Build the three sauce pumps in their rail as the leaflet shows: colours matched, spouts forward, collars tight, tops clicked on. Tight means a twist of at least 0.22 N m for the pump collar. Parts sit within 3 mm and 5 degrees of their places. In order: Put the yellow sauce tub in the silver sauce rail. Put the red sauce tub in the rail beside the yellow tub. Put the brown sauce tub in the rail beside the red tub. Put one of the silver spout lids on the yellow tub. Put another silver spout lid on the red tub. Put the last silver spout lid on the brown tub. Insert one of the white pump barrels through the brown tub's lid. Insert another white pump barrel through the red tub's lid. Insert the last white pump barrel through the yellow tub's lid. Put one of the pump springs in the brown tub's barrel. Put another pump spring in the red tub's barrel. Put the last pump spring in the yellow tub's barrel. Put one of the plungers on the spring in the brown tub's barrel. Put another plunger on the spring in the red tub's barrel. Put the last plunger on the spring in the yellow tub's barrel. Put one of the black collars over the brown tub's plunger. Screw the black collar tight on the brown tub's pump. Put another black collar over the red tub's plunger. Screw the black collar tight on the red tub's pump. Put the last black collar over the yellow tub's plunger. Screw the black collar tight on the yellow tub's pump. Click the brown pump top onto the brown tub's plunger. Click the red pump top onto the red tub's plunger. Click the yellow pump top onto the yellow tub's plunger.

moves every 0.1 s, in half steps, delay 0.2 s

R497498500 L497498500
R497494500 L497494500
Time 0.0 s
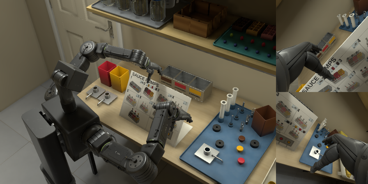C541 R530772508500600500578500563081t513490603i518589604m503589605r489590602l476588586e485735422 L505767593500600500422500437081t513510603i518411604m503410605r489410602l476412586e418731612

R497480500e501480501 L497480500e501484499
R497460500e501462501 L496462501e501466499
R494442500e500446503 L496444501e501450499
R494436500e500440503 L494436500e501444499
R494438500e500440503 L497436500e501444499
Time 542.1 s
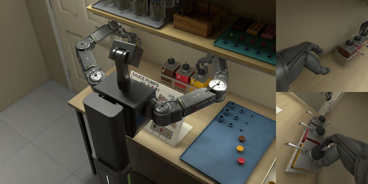C541 R579792635500600500445500583054t513506605i520572606m505572606r491534556l482533550e580754544 L479781700539576448420500440049t513492604i520430606m505430606r492466555l482467550e400751648

Rm500499500
Rt500504500i500496500m500495500
hold
Rt500504500i500496500m500495500
Rt500504500i500496500m500494500
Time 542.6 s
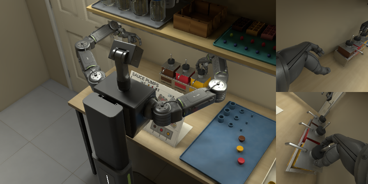C541 R579792635500600500444500583050t513508605i520570606m505569606r491534556l482533550e580754544 L479781700539576448420500440049t513492604i520430606m505430606r492466555l482467550e400751648

Rt500504500i500495500m500494500
Rt500504500i500495500m500499500
Rt500499500i500499500m500498499
Rt500506499i500498499m500496498r500500499
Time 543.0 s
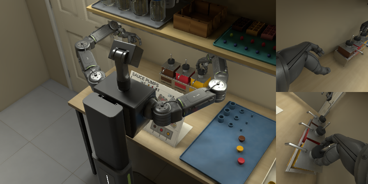C541 R579792635500600500444500583041t513511605i520566606m505565606r491534556l482533550e580754544 L479781700539576448420500440049t513492604i520430606m505430606r492466555l482467550e400751648

Rt501512498i500495499m500492498r500500497l500500498
Rt501516498i499492499m500491498l501500498
R500498496500524500500t501514498
R498498497499560498500t501515498i499491499m500490498r500500498l501501498
R497498495499592498500r500500498
R497498495502608499500m500491498r500500498l500500498
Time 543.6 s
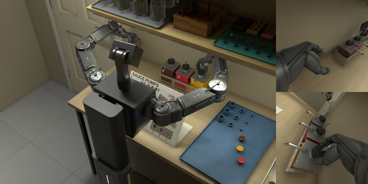C541 R579792635500600500447500585039t513513605i520566605m505564605r491534553l482533548e580754543 L479781700539576448420500440049t513492604i520430606m505430606r492466555l482467550e400751648

R497498495503614501500r500500498l500500498
R495498496503614501500e493448500
R496498498503614501500r500501498l500500498
R496498498502614499500
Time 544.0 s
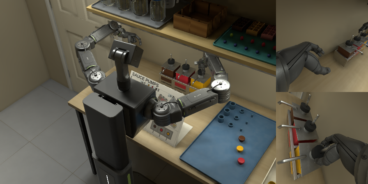C541 R579793635501600499501501600039t512513605i520565605m505564605r491534551l482534546e583748537 L479781700539576448420500440049t513492604i520430606m505430606r492466555l482467550e400751648

R499498498502594496500
R499498498502558496500t503516497r500501498l500501499
hold
hold
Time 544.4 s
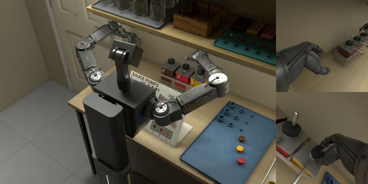C541 R579793634500600499560501580039t512513605i520565605m505563605r491535549l482534544e580741541 L479781700539577449420500440049t513492604i520430606m505430606r492466555l482467550e400751648

hold
hold
hold
Rt504515498i499493499m500492498r500501499
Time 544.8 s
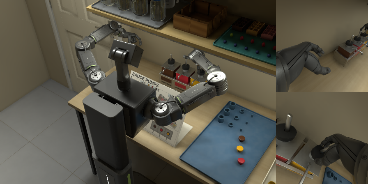C541 R579793634501600500569500573039t512513605i520565605m505563605r492536547l482535543e579741543 L479781700539577449420500440049t513492604i520430606m505430606r492466555l482467550e400751648

Rt502507499i499497499m500496499
Rt499500500i500501500m500501500r500499500
Rt500499500r500499500
Rt500499500i500502500m500502500
Rt500498500i500502500m500502500
Rt500497500i500503500m500503500
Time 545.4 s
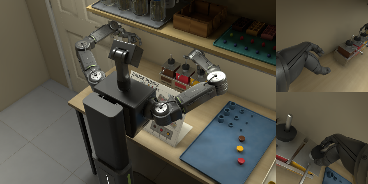C541 R579792635501600500569500573043t512511605i520567605m505565606r492535547l482535543e579741543 L479781700539576449420500440049t513492604i520430606m505430606r492466555l482467550e400751648

Rt501494500i500505500m500507500r500500503l501499502
Rt501496500r500499503l501499504
Ri500503500r500499506l500498504
Rl500499502
R501498497500478500500l500500501
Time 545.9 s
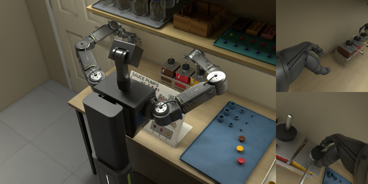C541 R579792635501600500569499573053t513506605i520571605m505572606r492535550l482533546e579741543 L479781700539576449420500440049t513492604i520430606m505430606r492466555l482467550e400751648

R501498497498440501500t500501500r500500502l500500501e514510473
R502498496499408503500r500500502e520520463
R502498496501392502500m501500500l500500501e519530468
R502496496503386501500l501500501e514540480
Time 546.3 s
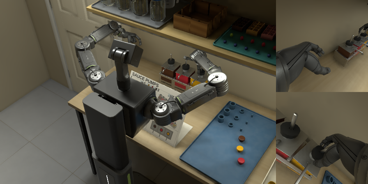C541 R578793635501600499554501584054t513506605i520572605m505573606r492534554l482533548e580741541 L479781700539576448420500440049t513492604i520430606m505430606r492466555l482467550e400751648

R503498498503384501500l501500501
R503496498504384502500l500500502
R502498499504384502500
R499498498504408502500
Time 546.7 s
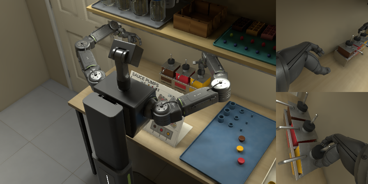C541 R579792634501600498491502600053t513506605i520572605m506572606r492534555l482533549e582747537 L479781700539577449420500440049t513492604i520430606m505430606r492466555l482467550e400751648

R496498498504444502500
R498498497
hold
R500498496500498500500
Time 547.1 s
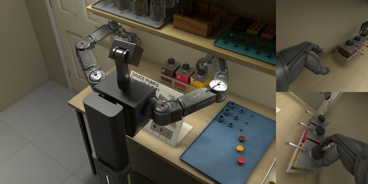C541 R579792635500600500446500584053t513506605i520572605m506572606r492534555l482533550e581754543 L479781700539577449420500440049t513492604i520430606m505430606r492466555l482467550e400751648

hold
hold
Rt500503500i500497500m500496500
Rt500505500i500495500m500495500
Rm500495500
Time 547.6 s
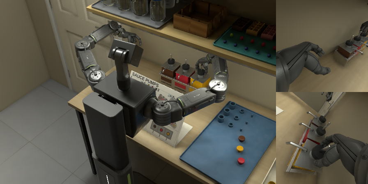C541 R579792635499600500444500583053t513506605i520572605m506572606r492534555l482533550e580754544 L479781700539576449420500440049t513492604i520430606m505430606r492466555l482467550e400751648

Rt500504500i500495500m500494500
Rt500504500i500499500m500494500
Rt500504500i500501500m500500499
Rt499500500i500499500m500498499
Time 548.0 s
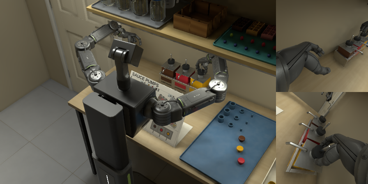C541 R579792635500600500444500583043t513512605i520567605m506567606r492534555l482533550e580754544 L479781700539576448420500440049t513492604i520430606m505430606r492466555l482467550e400751648

Rt500505500i499496500m500495499l500500499
Rt501511498i499492499m499491498r500500497l501500498
Rt501515497i499492499m499491498
R500498496500508500500l501500498
R500498496500540500500t501510499m500493499r500500498l501500498e509484476
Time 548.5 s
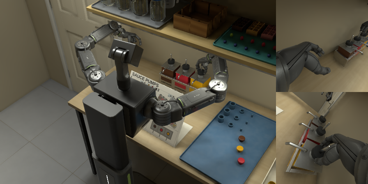C541 R579792635500600500444500583040t513513605i520566605m505565605r492534554l482533549e580754544 L479781700539576449420500440049t513492604i520430606m505430606r492466555l482467550e400751648

R500498496500576500500r500500498e514466461
R500500496500602500500r500500498l500500498e512454458
R500500496502612499500t501512498r500500498l500500498
R500500496502614499500t501514497i499493499m500492498r500500498
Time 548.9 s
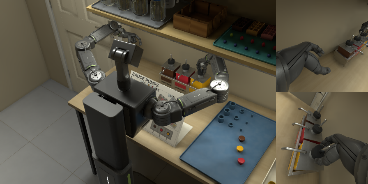C541 R579792635500600499468501595039t513513605i520566605m505565605r492534551l483533547e582752540 L479781700539576448420500440049t513492604i520430606m505430606r492466555l482467550e400751648

R499500498503614501500t501516497i499492499r500500498l500500498
R499500498502616499500r500501498
R500498500502608499500l500501499
R500498500502576499500t502515498m500492498
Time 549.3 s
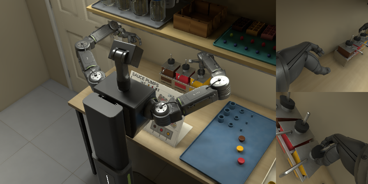C541 R579793634499600499533501594039t512514604i520565605m505564605r492534549l482533544e582743537 L479781700539576448420500440049t513492604i520430606m505430606r492466555l482467550e400751648

hold
Rt503516497r499501499l500501499
R501498497499504498500
hold
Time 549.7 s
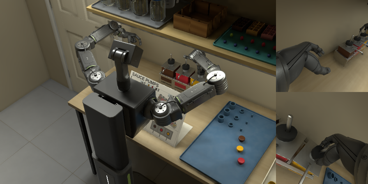C541 R579792635499600500568500574039t511513604i520564605m505564605r492535548l482534544e579740542 L479781700539576448420500440049t513492604i520430606m505430606r492466555l482467550e400751648

hold
Rt503511499i500496500m500495499l500501500
Rt502505500i500498500m500498500
Rt499500500i499500500m500501500l500499500
R501500497t500499500i500501500l500499500
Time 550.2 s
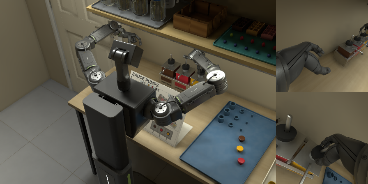C541 R579792635500600500568500573040t511512604i520565606m505564605r491536547l482535543e578739543 L479781700539577449420500440049t513492604i520430606m505430606r492466555l482467550e400751648

Rt500499500i500502500m500502500
Rt501499500i500502500m500502500
Rt501497500i500504500m500503500
Rt501494500i500506500m500506500r500498502l501499502
Rt501496500r500499505l501499504
Rt501498500m500504500r500499505
Rr500500502
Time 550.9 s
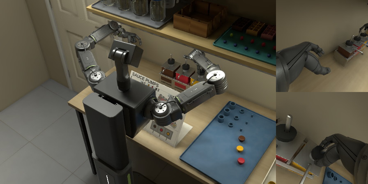C541 R579793635500600500568500573049t511508605i520570606m505568605r491535548l481534543e578739543 L479781700539576449420500440049t513492604i520430606m505430606r492466555l482467550e400751648

R500498496500476500500r500500502l500500501e506500490
R500498496500440500500t501501500l500500501e514510473
R502498496500410500500l500500501e520522463
R502500496501392502500r500500502l500500501e520536467
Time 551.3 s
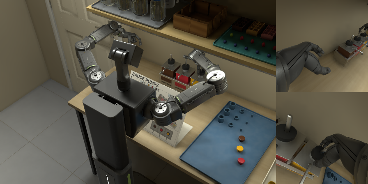C541 R579793635500600500566500575054t512506605i520572606m505572605r491534552l482533547e579739542 L479781700539576448420500440049t513492604i520430606m505430606r492466555l482467550e400751648

R504498495503386501500l500500501e517544481
R504498495503384501500l500500501
R505498497503386501500r500500501l500500501
R502500496503386501500l500500501
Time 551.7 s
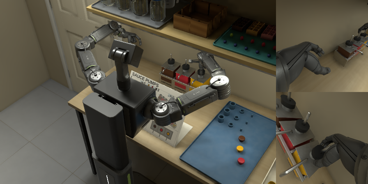C541 R579793634500600498516502599054t513506605i520572606m505572605r491534554l482533548e582744537 L479781700539577449420500440049t513492604i520430606m505430606r492466555l482467550e400751648

R499498498504408502500l501500501
R496500498504442502500
hold
hold
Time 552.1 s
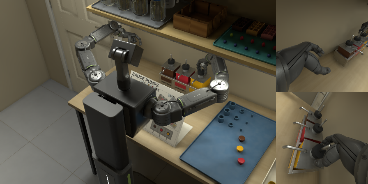C541 R579793634501600499454501589053t513506605i520572606m505572605r491534555l482533549e581752542 L479781700539577449420500440049t513492604i520430606m505430606r492466555l482467550e400751648

R500498496
hold
Rt500503500i500497500m500497500
Rt500505500i500496500m500495500
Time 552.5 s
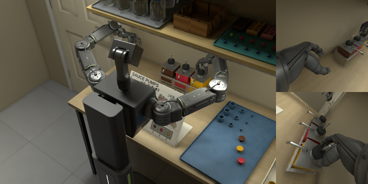C541 R579793634500600500444500583053t513506605i520572606m505572605r491534555l482533550e580753543 L479781700539577449420500440049t513492604i520430606m505430606r492466555l482467550e400750648

Ri500496500m500495500
Rt500505500i500495500m500495500
Rt500504500i500500499m500499500
Rt500504500i500501500
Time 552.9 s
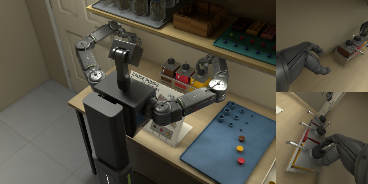C541 R579793635500600500444500583046t513511605i520569606m505568606r491534555l482533550e580753543 L479781700539576448420500440049t513492604i520430606m505430606r492466555l482467550e400751648

Rt500504500
Rt500501500i500499500m500498499
Rt500505499i500495500m500495499r500500499
Rt500511498i499492499m500492498r500500497l500500498
R500498496500508500500t501514497i499492499m500491498
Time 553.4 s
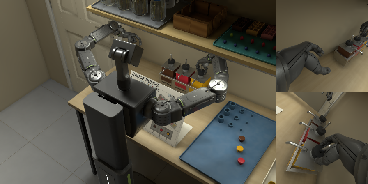C541 R579793634500600500444500583041t513514605i520569605m505567605r491534555l482533550e580753543 L479781700539577449420500440049t513492604i520430606m505430606r492466555l482467550e400750648

R500498496500540500500t501515497i499492499m500491498e508480479
R498498497500576500500r500500498l500500498e514466464
R498498497500602500500r500500498e512452461
R496498498502612499500r500500498l501500498e504446475
R495498499503614501500e494444494
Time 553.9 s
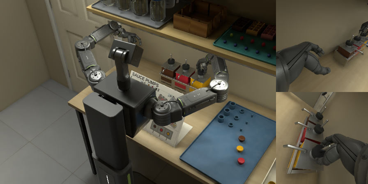C541 R579793635500600499461501592039t513515604i520567605m505566605r491534552l482533547e582751540 L479781700539576448420500440049t513492604i520430606m505430606r492466555l482467550e400751648

R495498499503614501500r500500498l500501498e485448514
R497498499503616501500e478456534
R499498498502608499500e473466546
R499496498502576499500t504515497r500501498l500501499
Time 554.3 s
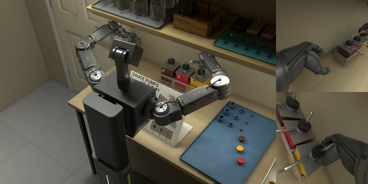C541 R579793634500600499525501597039t512515604i520567605m505566605r491534550l483533545e582742537 L479781700539577449420500440049t513492604i520430606m505430606r492466555l482467550e400750648

hold
hold
hold
R501498497
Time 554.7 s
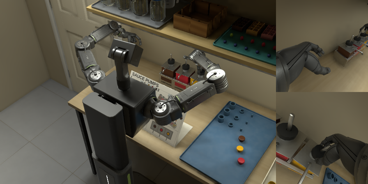C541 R578793634500600500567500574039t512515604i520567605m505565605r491535548l482535544e578737542 L479781700539576448420500440049t513492604i520430606m505430606r492466555l482467550e400750648

Rm500494499r500501499l500500499
Rt501507499i500497500m500497500
Rt500499500i500501500m500501500r500499500l500500501
Rr500499501l500500501
Rt500499500i500502500m500502500
Rt500499500i500502500m500502500
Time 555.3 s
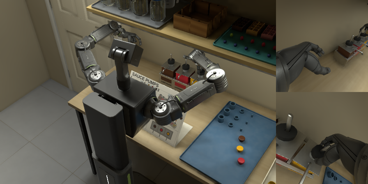C541 R579793634500600500568500573041t513513604i520567605m505566605r492535547l482535543e578737543 L479781700539577449420500440049t513492604i520430606m505430606r492466555l482467550e400750648

Rt500497500i500504500m500503500
Rt501493500i500504500m500505500r500500502l501499502
Rt500495500r500499503l500499502
Rt500497500l501498503
